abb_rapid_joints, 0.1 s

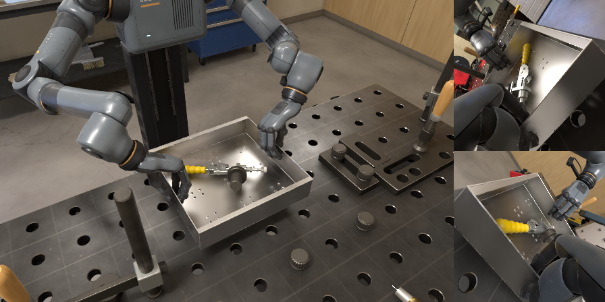R joints 40 53 -27 88 91 -72 -72, 647 -234 85, 31 1 -95, -2 100 1, 0, tips 17 42 123, 24 55 126, 6 55 126, -13 55 122. L joints 43 32 -31 93 68 -73 -53, 644 64 87, 31 0 -95, 0 100 0, 0, tips 17 -42 122, 24 -55 126, 6 -56 125, -13 -56 122. Torso joints 655. Camera 1158 -380 691, -64 37 -67, 50 87 0
T_ROB_R: MoveAbsJ [40.1,52.6,-27.0,87.9,91.0,-72.4,-71.6], vmax, fine, tool0;
T_ROB_R: g_MoveTo 0.0;
T_ROB_R: Set_thumb [16.5,41.6,122.6];
T_ROB_R: Set_index [24.1,54.5,125.7];
T_ROB_R: Set_middle [5.6,54.8,125.6];
T_ROB_R: Set_ring [-13.2,54.6,122.0];
T_ROB_L: MoveAbsJ [43.3,32.1,-30.5,92.5,68.2,-73.2,-52.8], vmax, fine, tool0;
T_ROB_L: g_MoveTo 0.0;
T_ROB_L: Set_thumb [16.6,-42.0,122.4];
T_ROB_L: Set_index [24.2,-55.0,125.5];
T_ROB_L: Set_middle [5.6,-55.6,125.1];
T_ROB_L: Set_ring [-13.3,-55.5,121.9];
Set_torso [655.2];

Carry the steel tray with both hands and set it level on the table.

T_ROB_R: MoveAbsJ [35.6,57.6,-22.3,89.6,94.3,-74.1,-74.9], vmax, fine, tool0;
T_ROB_R: Set_thumb [22.7,74.6,103.7];
T_ROB_R: Set_index [22.1,30.2,113.7];
T_ROB_R: Set_middle [5.6,40.7,118.8];
T_ROB_R: Set_ring [-12.3,47.0,119.1];
T_ROB_L: MoveAbsJ [43.2,29.8,-33.2,96.3,63.6,-72.6,-46.6], vmax, fine, tool0;
T_ROB_L: Set_thumb [21.8,-74.5,104.4];
T_ROB_L: Set_index [22.1,-30.6,113.4];
T_ROB_L: Set_middle [5.6,-43.6,118.9];
T_ROB_L: Set_ring [-12.2,-46.9,119.0];
Set_torso [656.0];
